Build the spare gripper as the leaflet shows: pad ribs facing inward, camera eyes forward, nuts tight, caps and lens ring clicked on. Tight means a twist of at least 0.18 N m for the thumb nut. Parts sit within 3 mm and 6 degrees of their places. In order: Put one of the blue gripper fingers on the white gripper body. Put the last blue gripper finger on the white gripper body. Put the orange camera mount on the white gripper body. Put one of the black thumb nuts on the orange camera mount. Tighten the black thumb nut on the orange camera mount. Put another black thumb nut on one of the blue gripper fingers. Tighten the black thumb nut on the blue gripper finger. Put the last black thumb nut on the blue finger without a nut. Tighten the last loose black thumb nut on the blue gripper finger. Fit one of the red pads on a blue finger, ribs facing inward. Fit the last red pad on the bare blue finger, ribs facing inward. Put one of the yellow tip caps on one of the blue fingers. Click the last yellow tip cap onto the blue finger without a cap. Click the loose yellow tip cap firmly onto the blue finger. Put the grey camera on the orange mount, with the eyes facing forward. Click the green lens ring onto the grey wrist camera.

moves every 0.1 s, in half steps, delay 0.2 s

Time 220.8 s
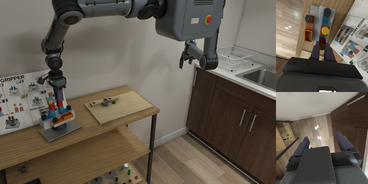C528 R606653670502595531582480554094e613606564 L399647500498600500429498570019e434525462

L500498500
L500496500
L500492500
hold
hold
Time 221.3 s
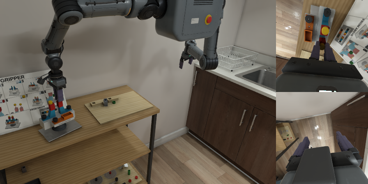C528 R606652670503595531582480554094e613606564 L399646500498600500429498570019e434524462

hold
L500494500
L500490500
L500488500
L500488500
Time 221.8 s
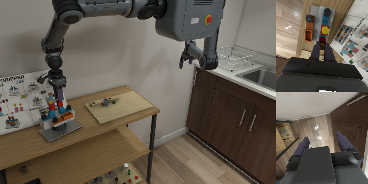C528 R606653670502595531582480554094e613606564 L399645500498600500429498570019e435523461

hold
hold
hold
L502504502
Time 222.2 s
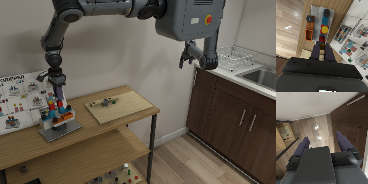C528 R606653670502595531582480554094e613606564 L399643500498600500429498570019e435522461

L502506502
L500512500
L500514498
L500514500
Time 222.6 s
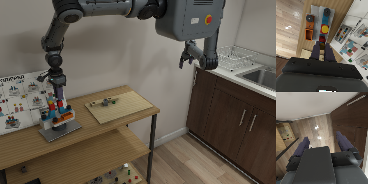C528 R606653670502595531582480554094e613606564 L399645500498600500429498570019e435523461

L500514500
L500514500
L500510500
hold
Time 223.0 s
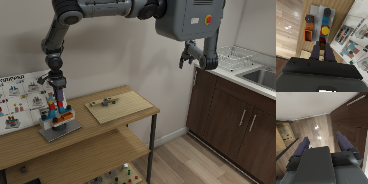C528 R606653670502595531582480554094e613606564 L399647500498600500429498570019e434525462

hold
L500506500
L500500500
L500498500
L500494502
hold
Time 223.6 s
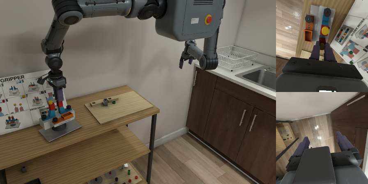C528 R606653670502595531582480554094e613606564 L399647500498600500429498570019e434525462

hold
hold
L500500500
hold
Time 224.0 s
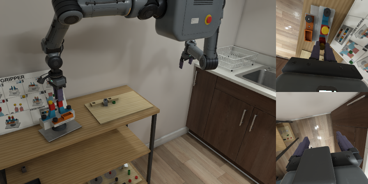C528 R606652670502595531582480554094e613606564 L399646500498600500429498570019e434524462

L500494500
L500490500
L500488500
L500488500
hold
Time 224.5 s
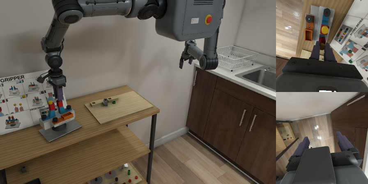C528 R606653670502595531582480554094e613606564 L399644500498600500429498570019e435523461

hold
hold
L502502500
L502506500
L500510500
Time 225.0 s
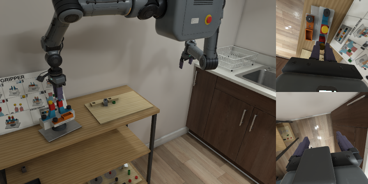C528 R606653670502595531582480554094e613606564 L399643500498600500429498570019e435523461

L500514500
L500514500
L500514500
L500514500
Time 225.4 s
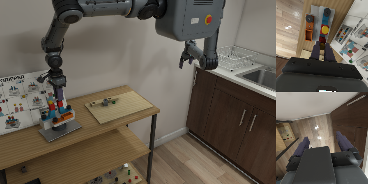C528 R606653670502595531582480554094e613606564 L399646500498600500429498570019e434524462

L502512500
L502512500
L502514500
L502512500
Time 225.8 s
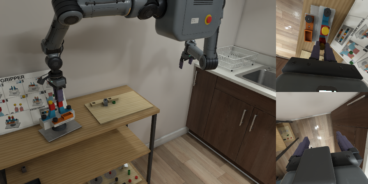C528 R606653670502595531582480554094e613606564 L399647500498600500429498570019e434525462

L502510500
L502504502
L502500502
L502496502
L502494502
L502494502502500498500
hold
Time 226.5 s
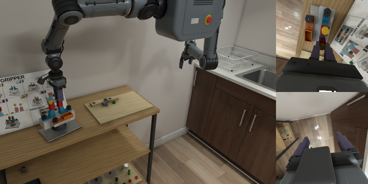C528 R606653670502595531582480554094e613606564 L399647500498600500429498570019e434524462

hold
hold
L502494500
L502488500
L502486500
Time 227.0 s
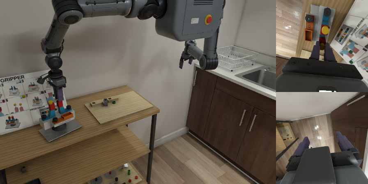C528 R606653670502595531582480554094e613606564 L399646500498600501429498570019e434524461

L500488500
L498492500
hold
L500500500
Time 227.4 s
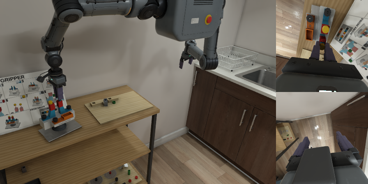C528 R606653670502595531582480554094e613606564 L399643500499600501429498570019e435522461

hold
L500498500
L498486500
L498476500498500502500
L498476498
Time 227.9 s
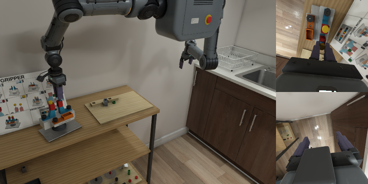C528 R606652670502595531582480554094e613606564 L399641500498600501429498570019e435521460

L500486500498500500500
L500512500
L500536500
L502538500
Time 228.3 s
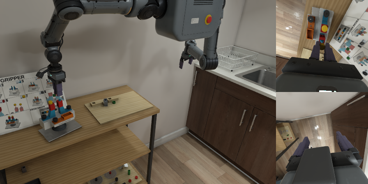C528 R606653670502595531582480554094e613606564 L399640500498600499429499570019e436521460

L500526500
L500518500
L500516500
L500512500
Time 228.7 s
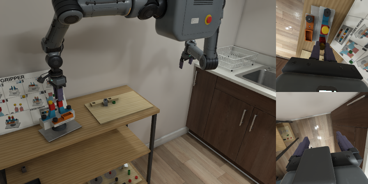C528 R606652670503595531582480554094e613606564 L399646500498600499429499570019e434524462

L500510500
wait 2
L500508500
L500506500
L500504500
L500500500
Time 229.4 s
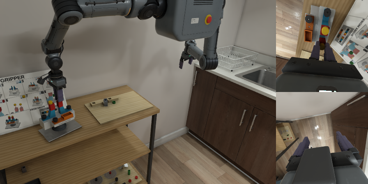C528 R606653670502595531582480554094e613606564 L399647500498600500429499570019e434525462

L500498500
L498496500
hold
hold
hold
L500496500500500500515
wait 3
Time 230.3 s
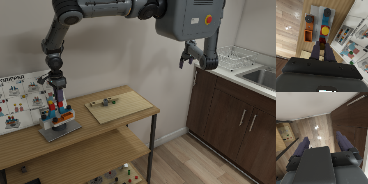C528 R606652670503595531582480554094e613606564 L399647500498600500429499570023e434525462

hold
hold
L500498500
L500494500
L506494508500502500530
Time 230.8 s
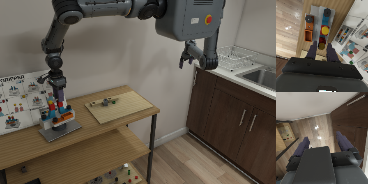C528 R606653670502595531582480554094e613606564 L399646500498600500429499570034e434524462

L517496519500506498500
L531506537502510494500
L546518556504516490500
L557530570504520488500
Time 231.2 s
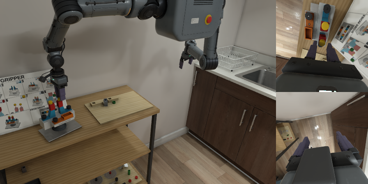C528 R606653670502595531582480554094e613606564 L403646504500600500432500573043e434525462

L563536578504522488500
L565538580506522488500
L565540578505522486500
L567540577505522486500
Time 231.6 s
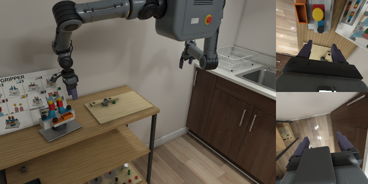C528 R606652670503595531582480554094e613606564 L416653521509600503445503584064e431535470

L569540583508524488500e490550554
L567540581508522488500
L565538580508522488500
L567538575508522488500
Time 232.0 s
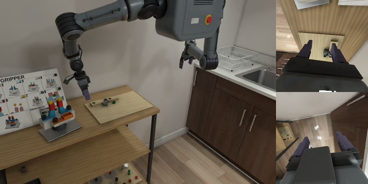C528 R606652670503595531582480554094e613606564 L431662539520598505461503592064e429547482

L565540574510520490500
L557536566508518490500
L542528550506514492500
L525516535506510496500
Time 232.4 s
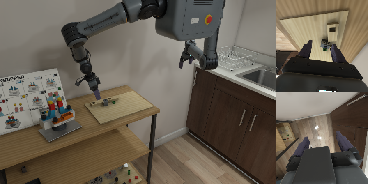C528 R606653670503595531582480554094e613606564 L445671555530595507477501597064e430558495

L513508516
L504502506
L502500502500500500500
hold
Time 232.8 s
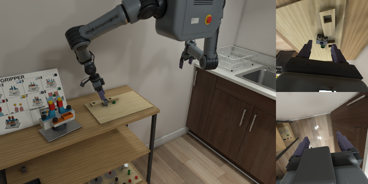C528 R606653670503595531582480554094e613606564 L449673560532594508481499598064e431561499

L500500500
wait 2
L502508500
L506516500
L510524502
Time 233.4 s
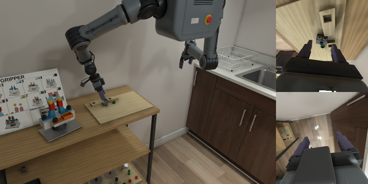C528 R606653670502595531582480554094e613606564 L449673560532594508481498598064e432562499

L512532502
L512532502500502500500
L512526502
L508516502
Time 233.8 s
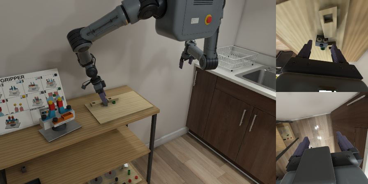C528 R606653670503595531582480554094e613606564 L452680560533594507482499598064e433566502

L504510500
hold
hold
L500500500500500500460
